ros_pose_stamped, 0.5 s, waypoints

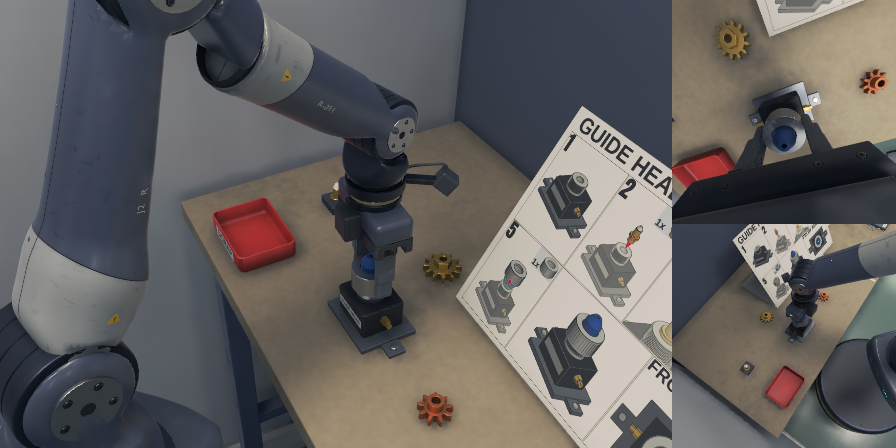R 382 -222 84, 0 0 -100, -79 -61 0, 50. Camera -298 -351 736, 75 19 -64, 24 -97 -1
pose: {position: {x: 0.3819, y: -0.2222, z: 0.0843}, orientation: {x: 0.896, y: -0.443, z: -0.002, w: 0.000}}
gripper: {position: 0.0499}

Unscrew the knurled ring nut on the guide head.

pose: {position: {x: 0.3821, y: -0.2216, z: 0.0847}, orientation: {x: 0.896, y: -0.443, z: -0.005, w: -0.005}}
gripper: {position: 0.0609}
